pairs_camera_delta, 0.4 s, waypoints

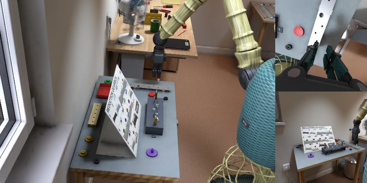R 117 -114 2033, -6 84 54, 0 -55 84, 26. Camera 1123, 7 -83 -55

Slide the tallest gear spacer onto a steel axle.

position x=+1 y=+6 z=+48 rotation rx=+0.4 ry=-0.5 rz=+0.0
